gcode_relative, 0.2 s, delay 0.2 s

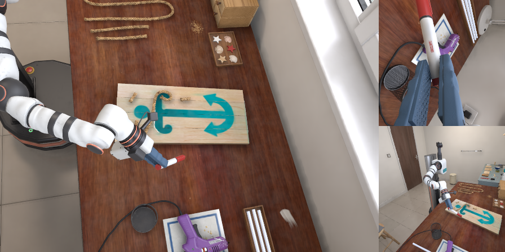R 486 -625 205, 60 -46 -65, 68 -14 72, 16. Camera 386 -831 1065, 22 33 -92, 97 -19 16

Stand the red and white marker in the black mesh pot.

G91 G1 X-14.9 Y-24.8 Z9.1 A-8.5 B8.4 C4.7 S8.8
